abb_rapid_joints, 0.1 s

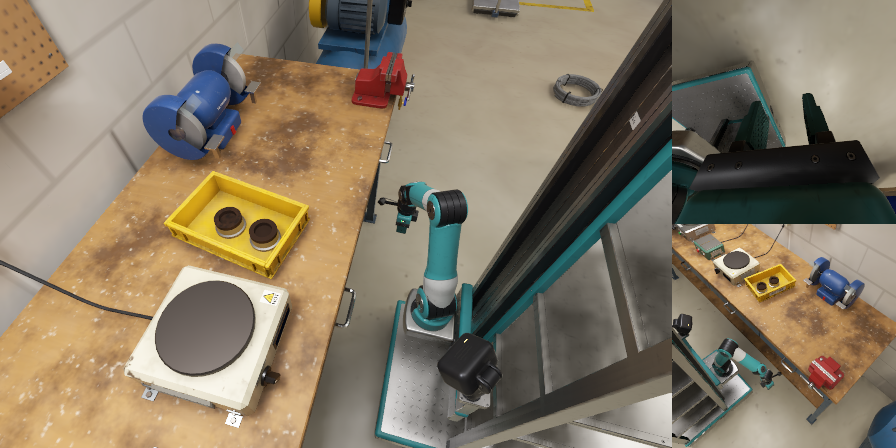R joints 65 15 123 0 42 -63, 379 -428 489, -1 0 -100, -5 -100 0, 44. Torso joints 153. Camera 416 463 1644, 16 -58 -80, -97 -25 -1
MoveAbsJ [65.3,14.9,122.8,0.4,42.5,-62.7], vmax, fine, tool0;
g_MoveTo 44.0;
Set_torso [153.3];

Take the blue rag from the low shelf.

MoveAbsJ [65.3,14.4,122.5,0.4,43.2,-62.7], vmax, fine, tool0;
Set_torso [129.2];
